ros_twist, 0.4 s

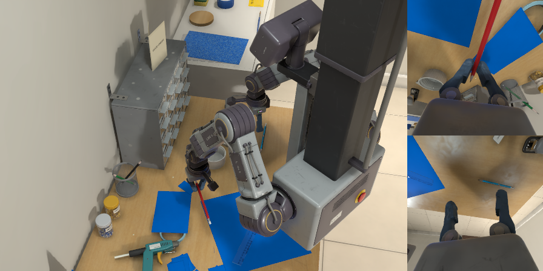R 384 -128 186, -1 -2 -100, 90 -44 0, 72. L 351 177 109, 6 0 -100, 40 92 2, 5. Base. Camera -455 853 1400, 53 -47 -71, -67 -74 -2

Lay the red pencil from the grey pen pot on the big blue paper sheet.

right_twist: {linear: {x: 0.000, y: 0.000, z: 0.000}, angular: {x: 0.00, y: 0.00, z: 0.00}}
right_gripper: {position: 0.072}
left_twist: {linear: {x: -0.092, y: -0.045, z: -0.136}, angular: {x: 0.06, y: 0.19, z: -0.02}}
left_gripper: {position: 0.000}
cmd_vel: {linear: {x: 0.000, y: 0.000}, angular: {z: 0.000}}
